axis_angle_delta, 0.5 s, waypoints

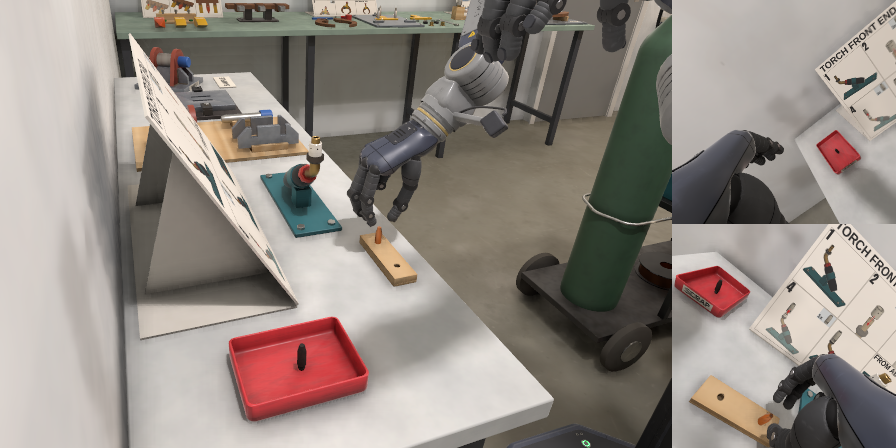R 514 -237 62, 9 0 -100, 100 1 9, 22, tips 15 28 124, 23 65 126, 6 66 125, -10 40 66, -21 39 60. L 520 31 360, 0 0 -100, -100 0 0, 96, tips 15 12 123, 21 -106 124, 4 -106 125, -13 -107 122, -28 -104 102. Base. Camera 812 355 421, -31 -81 -50, -94 33 5

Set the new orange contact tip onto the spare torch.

right position: 0.1 0.2 -3.1; gripper: 2.3; thumb: 0.0 0.0 0.0; index: 0.0 0.0 0.0; ring: 0.0 0.1 -0.1; little: 0.0 0.0 0.0
